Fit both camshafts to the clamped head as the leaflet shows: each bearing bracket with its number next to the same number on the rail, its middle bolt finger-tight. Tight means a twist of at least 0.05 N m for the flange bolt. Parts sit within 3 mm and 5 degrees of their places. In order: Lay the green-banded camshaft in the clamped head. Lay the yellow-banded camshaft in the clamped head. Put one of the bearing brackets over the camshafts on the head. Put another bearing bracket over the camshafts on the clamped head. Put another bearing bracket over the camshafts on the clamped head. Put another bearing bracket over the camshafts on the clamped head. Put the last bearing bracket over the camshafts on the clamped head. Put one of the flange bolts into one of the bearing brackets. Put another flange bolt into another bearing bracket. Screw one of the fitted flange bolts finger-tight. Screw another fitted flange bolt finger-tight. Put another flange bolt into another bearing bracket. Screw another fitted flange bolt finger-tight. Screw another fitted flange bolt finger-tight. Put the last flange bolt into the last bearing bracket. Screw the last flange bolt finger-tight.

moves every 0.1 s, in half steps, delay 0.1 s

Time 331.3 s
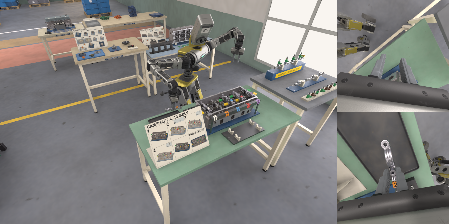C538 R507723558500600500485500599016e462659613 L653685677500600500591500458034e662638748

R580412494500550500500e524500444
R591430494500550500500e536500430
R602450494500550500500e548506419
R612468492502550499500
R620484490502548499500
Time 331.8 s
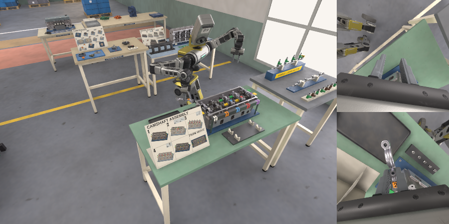C538 R528704557500600499527501596016e470660599 L653685677500600500591500458034e662638748

R622500491500548500500
R622506489497548499500
R618506491499548498500
R615504494499546498500
R613502495500544500500e603518452
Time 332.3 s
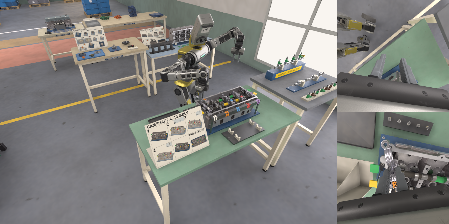C538 R564703554500600500569500572016e500667573 L653685677500600500591500458034e662638748

R610498497500542500500e605512462
R594504497497536499500e591510474
R568518497497526499500e564510486
R540526498499516498500
R517530499
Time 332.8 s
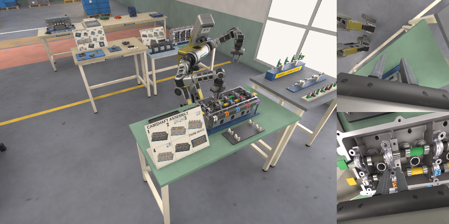C538 R588706553500600500589500547016e520670567 L654685677500600500591500458034e663637748

R506524499
hold
R500502500
hold
hold
R499502503
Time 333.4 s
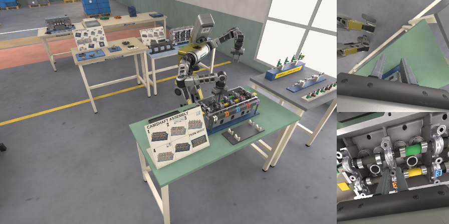C538 R590710553500600500589500545016e520671567 L653685677500600500591500458034e663637748

R499504503
R500506500
R500508500
R500512500
R500512500
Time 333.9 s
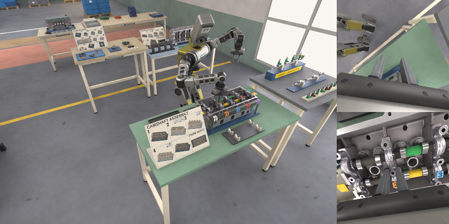C538 R590712553500600500589500545016e520671567 L653685677500600500591500458034e663637748

R500510500
R502508499
hold
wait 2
R500500500
hold
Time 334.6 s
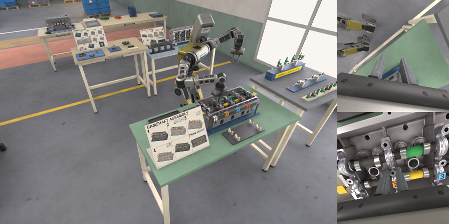C538 R590713553500600500589500545016e520671567 L653685677500600500591500458034e663637748

hold
hold
R502500499500500500514
R500500500500500500509
hold
hold
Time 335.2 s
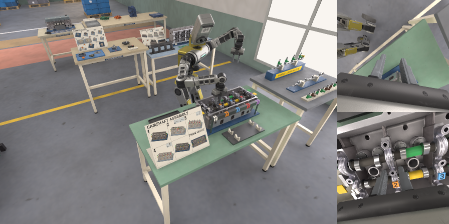C538 R590713553500600500589500545025e520671567 L653685677500600500591500458034e663637748

R500490500
R500464500
R504444516501494502500
R515446555501478502500
R525460589500462500500
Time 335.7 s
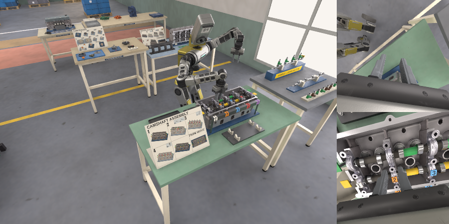C538 R590705556500600500587500549025e521670566 L653685677500600500591500458034e663637748

R530478607500454500500e531488496
R530494611500450500500e538484497
R529500614501448502500e547488497
R526502613503450501500e551484498
R527500610502452499500e560484503
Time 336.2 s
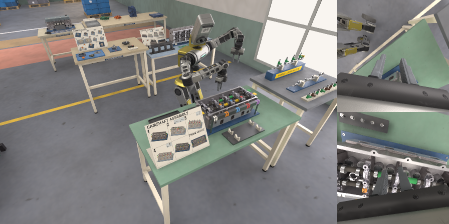C538 R599701588499600499554501584025e534666566 L653685677500600500591500458034e663637748

R524496596502458499500e559478505 Le498498501
R519498570500470500500e546476506
R512500543500482500500
R506500519502492499500
hold
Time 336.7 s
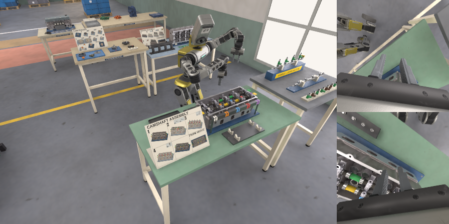C538 R603701605500600499531501595025e544662567 L653685677500600500591500458034e662638748

R500502500
hold
B500500498
B500500490
B500500477
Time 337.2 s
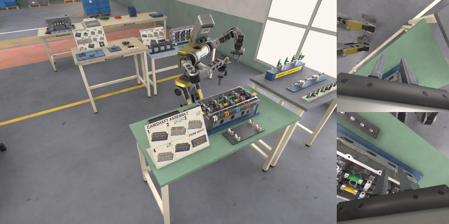C538 R603701605500600500532500595025e544662567 L653685677500600500591500458034e662638748

R499500498 L499500498 B500500463
B500500450
R497500499 L499500498 B500500440
R497500499 B500500433
L499500498 B500500429
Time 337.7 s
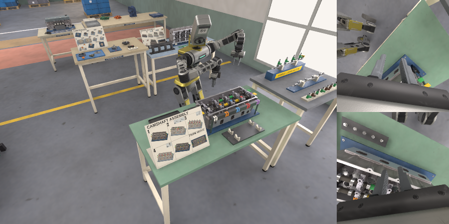C538 R584701597500600500550500587025e518662571 L648685657500600500580500441034e671638725

B500500426
B500500426
B500500430
B500500436
B500500444
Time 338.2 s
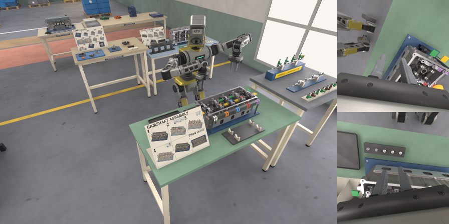C538 R557701592500600500571500570025e487662585 L635685633500600500562500421034e675637692

B500500454
L501500502 B500500467
B500500480
R503500501 L503500501
L503500501
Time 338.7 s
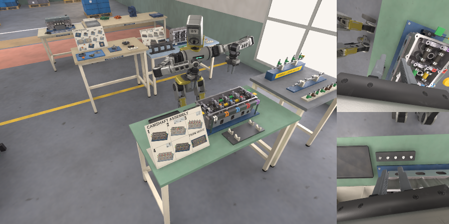C538 R546701592500600500579500562025e476662593 L628685624500600500553500415034e675638679

R502500499
hold
hold
hold
R491502493500482500500 L479516492500516500490
R478502485500462500500 L455532480500534500500
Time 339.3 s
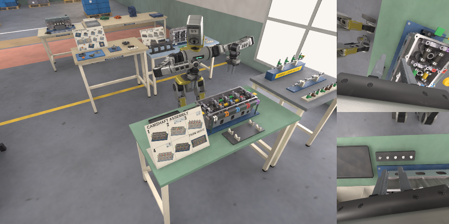C538 R546701592500600500577500563025e476662593 L628685624500600500552500415034e674638678

R469502478500446500500 L436544473500548500500
R466502476500438500500 L426550469500556500500
R464504476500436500500 L422554464500560500500
R463506479500434500500 L420556460500560500500e453514420
R464506481500434500500 L420556460500560500500e448518424
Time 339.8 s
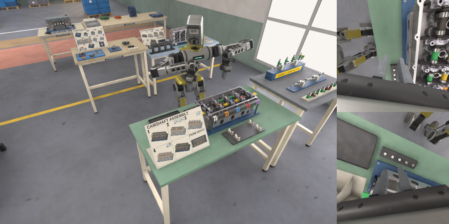C538 R538702586500600500534500594025e467664597 L609698616500600500505500400024e665641658

R466504482500434500500 L422556464498560501500e444524430
R466504482500434500500 L424556465499560503500
R465502480500434500500 L427556466500560500500
R465500478500434500500 L428560468500558500500
R464500476500434500500 L427564470498558501500
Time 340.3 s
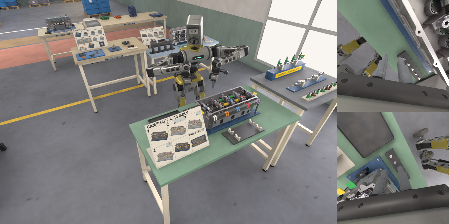C538 R529703581500600500479500598025e462666601 L590712607500600501455501411024e652647643

R465502478501434502500e479496518 L432570473498560501500
R465504478498434501500 L436576473498558501500
R466506477498434501500 L446580475500548500500
R466508477500434500500 L459578481500534500500
R466506477500434500500 L479564487498518501500
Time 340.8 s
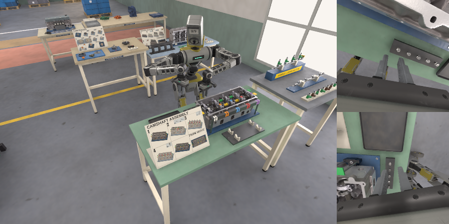C538 R518704575500600500422500563025e455667606 L571734599501600501415501448024e632663630

R465504478500434500500 L493546494
R465504478500434500500 L499524498
R465504478500434500500
R465502478498434501500 L500502500500500500500
R465502478498434501500
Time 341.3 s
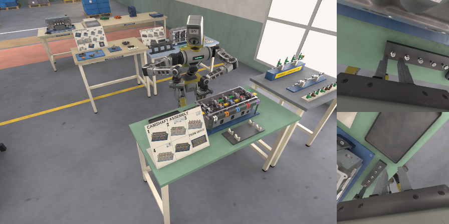C538 R509705569501600500400501506025e451667610 L569742598500600500412500452024e631667630

R466504476500436500500
R467504475501442502500
R475502482501454502500
R485500491500468500500
R494500496498484501500
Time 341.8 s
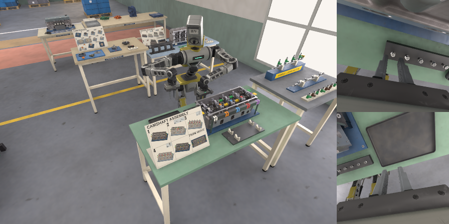C538 R501706563500600500410500456025e450668612 L569742598500600500412500452024e631667630

hold
R500500500500500500500
hold
L502500499
L501506497
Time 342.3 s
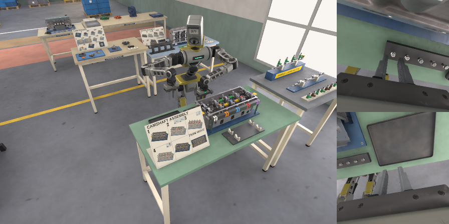C538 R500706563500600500412500452025e450668612 L569742598500600500412500452024e631667630

L503514497
L501518497
L502518499
L500518500
L500516500
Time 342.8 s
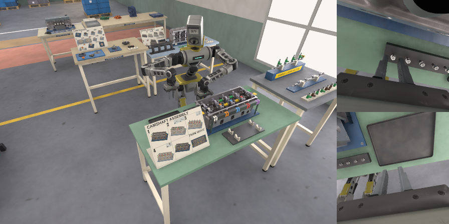C538 R500706563500600500412500453025e450668612 L570746598500600500412500452024e630669630

L500514500
L499510498
hold
hold
hold
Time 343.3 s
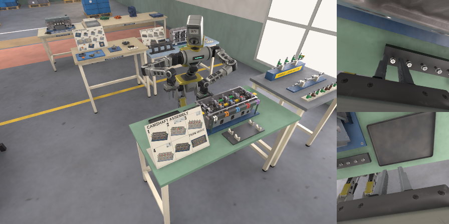C538 R500706563500600500412500453025e450668612 L570749597500600500412500452024e630671630

L500500500501500502476
hold
hold
hold
L500490500
L498470501
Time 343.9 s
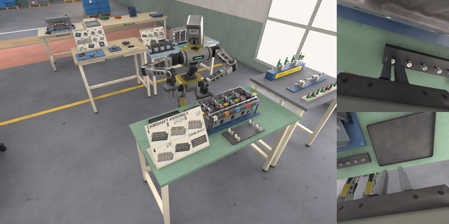C538 R500706563500600500412500453025e450668612 L570748597499600500412499452009e630670630

L498454501
L502448499
L504430498
L500400500
L502378499e506430508
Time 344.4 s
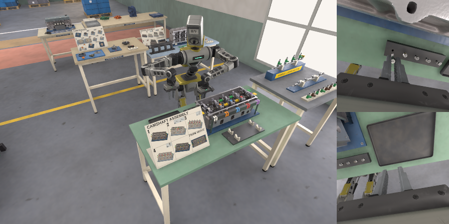C538 R500706563500600500412500453025e450668612 L570730597499600500412499452009e633661631

L507372501
L519386498502490499500
L530412494502474499500
R514512507 L533442490502454499500
R540530522 L528468490500436500500
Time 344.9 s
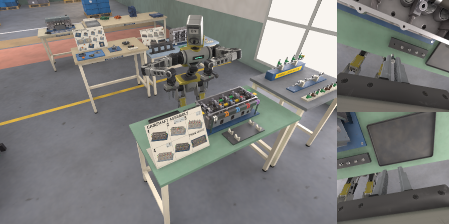C538 R501706563500600500412500453025e450668612 L575703596500600501423500436009e636646635

R565550535 L525484492500426500500
R583564541e524512475 L527490491500424500500
R592574543 L528490490500424500500e512480512
R595576540 L531490491500422500500
R583580536 L535492490500422500500
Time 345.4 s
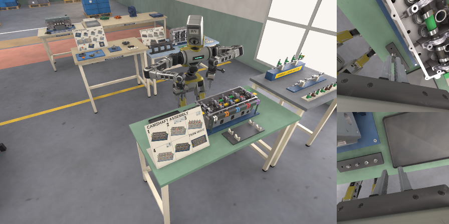C538 R523724574500600500412500453025e458672604 L583699594499600500483500401009e640641638

R565582531 L537496491500424500500
R544576522 L537498491500424500500
R523564512 L535500491499424498500
R507542506 L537500489500422500500
R501518502 L538500488500422500500e510486513
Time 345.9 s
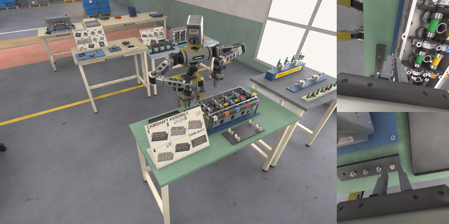C538 R534741579500600500412500453025e465679600 L592699591500600499547500411009e644640641

L540498487500422500500
L541498489500424500500
L540502492500424500500
R500500500 L540502492500422500500
L537500491500422500500
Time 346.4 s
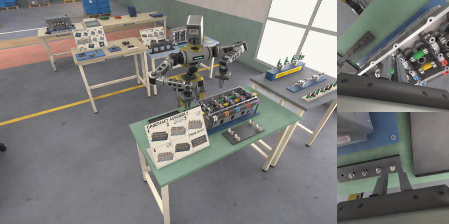C538 R534742579500600500412500453025e465680600 L604699588500600499596500473009e648637645

L538502486500424500500
L538502486499424498500
L537502489499424498500e501486508
L537498489500422500500
L537498489500422500500
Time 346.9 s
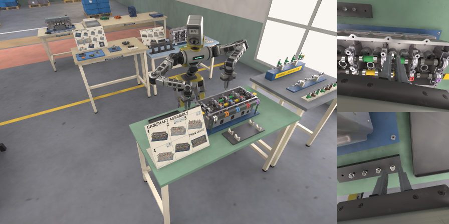C538 R534742579500600500412500453025e465680600 L614699585500600499590500544009e650634647

L537498489500424500500
L537498489500424500500
L537496489500422500500
L538498488500422500500
L541500489500424500500
